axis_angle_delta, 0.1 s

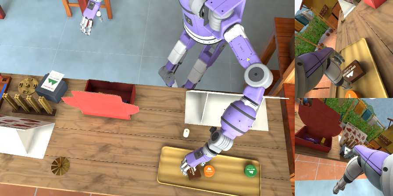R 430 -294 1007, 9 3 -100, 94 33 9, 96, tips 15 -12 123, 21 104 125, 4 106 125, -12 106 121. L 482 546 840, 9 19 -98, -91 42 0, 72, tips 15 -3 125, 21 -90 126, 4 -90 125, -12 -90 122. Base. Camera 855 716 2142, -29 -39 -88, -78 62 -2

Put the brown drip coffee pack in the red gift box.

right position: 0.0 0.0 0.0; thumb: 0.0 0.0 0.0; index: 0.0 0.2 0.0; middle: 0.0 0.0 0.0; ring: 0.0 0.0 0.0
left position: -0.3 -0.3 -3.5; rotation: 0.01 -0.08 -1.00 0.3; gripper: 7.2; thumb: 0.0 0.0 0.0; index: 0.0 -0.1 0.0; middle: 0.0 0.0 0.0; ring: 0.0 0.0 0.0
base: 0.0 0.0 0.0
